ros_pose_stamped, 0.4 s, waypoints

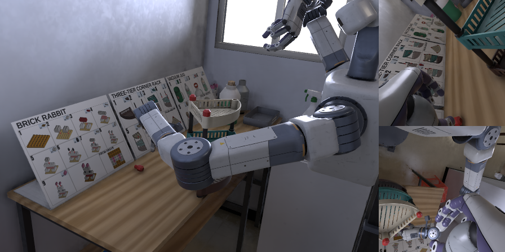R 317 25 558, 79 -2 -61, -47 62 -63, 30, tips 15 24 124, 24 69 125, 6 70 125, -10 40 66, -22 39 60. L 659 102 147, 23 -16 -96, -26 94 -22, 24, tips 15 -20 124, 15 -74 125, 6 -43 74, -10 -40 66, -22 -39 60. Camera 32 1022 659, 44 -82 -36, -87 -49 6
right_pose: {position: {x: 0.3171, y: 0.0249, z: 0.5580}, orientation: {x: -0.386, y: 0.810, z: -0.200, w: 0.395}}
right_gripper: {position: 0.0304}
right_thumb: {thumb_x: 0.0149, thumb_y: 0.0241, thumb_z: 0.1244}
right_index: {index_x: 0.0240, index_y: 0.0694, index_z: 0.1254}
right_middle: {middle_x: 0.0059, middle_y: 0.0696, middle_z: 0.1253}
right_ring: {ring_x: -0.0101, ring_y: 0.0402, ring_z: 0.0662}
right_little: {little_x: -0.0215, little_y: 0.0386, little_z: 0.0600}
left_pose: {position: {x: 0.6587, y: 0.1021, z: 0.1472}, orientation: {x: -0.143, y: 0.980, z: -0.096, w: 0.102}}
left_gripper: {position: 0.0239}
left_thumb: {thumb_x: 0.0147, thumb_y: -0.0199, thumb_z: 0.1243}
left_index: {index_x: 0.0154, index_y: -0.0744, index_z: 0.1254}
left_middle: {middle_x: 0.0062, middle_y: -0.0433, middle_z: 0.0742}
left_ring: {ring_x: -0.0099, ring_y: -0.0401, ring_z: 0.0658}
left_little: {little_x: -0.0216, little_y: -0.0389, little_z: 0.0598}

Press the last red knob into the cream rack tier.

right_pose: {position: {x: 0.3171, y: 0.0252, z: 0.5581}, orientation: {x: -0.386, y: 0.810, z: -0.200, w: 0.395}}
right_gripper: {position: 0.0305}
right_thumb: {thumb_x: 0.0149, thumb_y: 0.0242, thumb_z: 0.1244}
right_middle: {middle_x: 0.0059, middle_y: 0.0704, middle_z: 0.1255}
right_ring: {ring_x: -0.0102, ring_y: 0.0404, ring_z: 0.0665}
right_little: {little_x: -0.0213, little_y: 0.0386, little_z: 0.0601}
left_pose: {position: {x: 0.7080, y: 0.0908, z: 0.0908}, orientation: {x: -0.036, y: 0.957, z: -0.016, w: 0.286}}
left_gripper: {position: 0.0237}
left_thumb: {thumb_x: 0.0151, thumb_y: -0.0196, thumb_z: 0.1244}
left_index: {index_x: 0.0157, index_y: -0.0746, index_z: 0.1251}
left_middle: {middle_x: 0.0064, middle_y: -0.0433, middle_z: 0.0739}
left_ring: {ring_x: -0.0099, ring_y: -0.0401, ring_z: 0.0659}
left_little: {little_x: -0.0214, little_y: -0.0389, little_z: 0.0599}
